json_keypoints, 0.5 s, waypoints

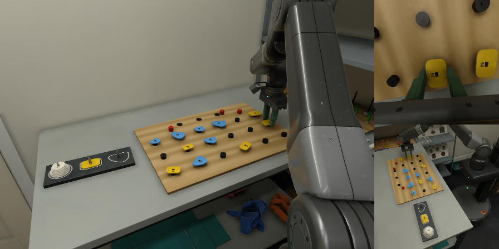R 611 -350 34, 0 0 -100, 100 -7 0, 35. Base. Camera -32 250 519, 80 -31 -52, -37 -93 -2
{"arm": {"points": [611.4, -349.9, 154.0, 583.8, -347.6, 34.0, 638.9, -351.6, 34.0]}, "base": [0.0, 0.0, 0.000]}

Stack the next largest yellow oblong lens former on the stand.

{"arm": {"points": [611.4, -346.3, 181.1, 586.2, -344.1, 61.2, 636.3, -347.8, 61.1]}}
